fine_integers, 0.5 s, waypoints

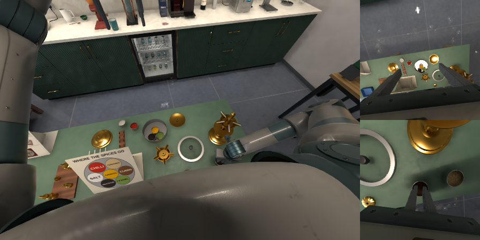R 225 -306 53, 0 0 -100, -33 -94 0, 17. L 733 77 639, 0 0 -100, 0 -100 0, 128. Base. Head -12 60. Camera 121 -16 865, 49 -10 -87, -21 -98 0
22512,-30625,5258,30942,-5288,-47,1688,73331,7684,63892,-31392,-16,36,12800,0,0,0,-2107,10452

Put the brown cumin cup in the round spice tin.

22406,-30600,3827,30953,-5291,-45,3288,73354,7693,63880,-31389,-17,49,12800,11,-6,0,-2106,10445
